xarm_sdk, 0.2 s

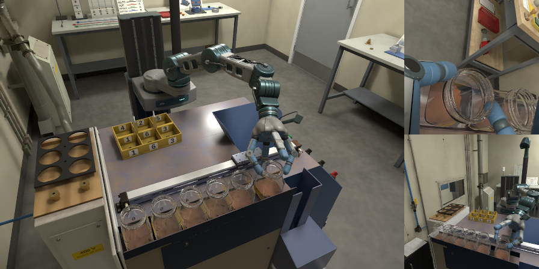R 907 97 141, 76 -36 -55, -43 -90 0, 55, tips 0 -37 157, 117 0 144, 0 37 157, -117 0 144. Base. Camera 1311 -326 696, -71 34 -62, 42 91 1
arm.set_servo_cartesian([907.1, 97.4, 140.6, 179.5, -56.8, -24.8])
arm.set_gripper_position(294)
arm.move_thumb(0.0, -37.2, 157.3)
arm.move_index(117.3, 0.0, 144.0)
arm.move_middle(0.0, 37.3, 157.4)
arm.move_ring(-117.3, 0.0, 144.0)
base.move(0.0, 0.0, 0.0)

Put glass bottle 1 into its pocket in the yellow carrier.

arm.set_servo_cartesian([906.9, 97.6, 140.8, 179.5, -56.8, -24.8])
arm.set_gripper_position(217)
arm.move_thumb(0.0, -27.5, 154.4)
arm.move_index(110.3, 0.0, 149.0)
arm.move_middle(0.0, 22.9, 152.8)
arm.move_ring(-110.3, 0.0, 149.0)
base.move(0.1, 0.0, 0.0)
